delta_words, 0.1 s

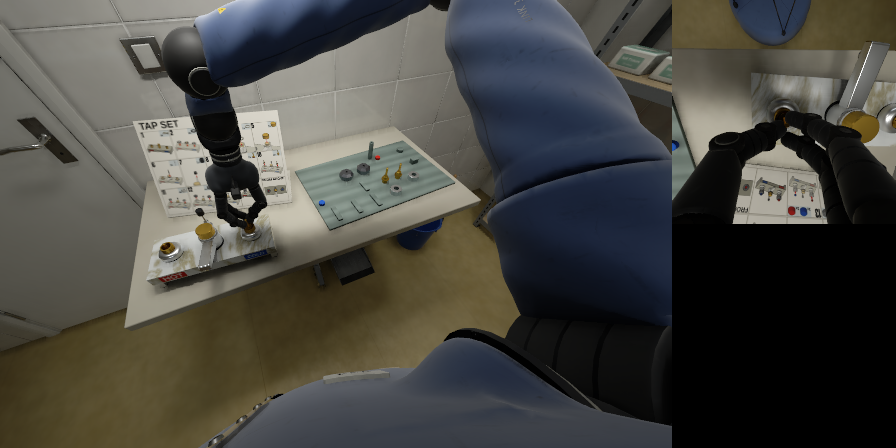R -243 466 414, -6 100 -5, -94 -8 -32, 0, tips 0 -8 176, 15 10 178, -15 7 176. Base. Camera 590, 0 77 64, 100 0 0

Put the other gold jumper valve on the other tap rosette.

R down 6 near 1 open 1t500504498i500493497m500499500
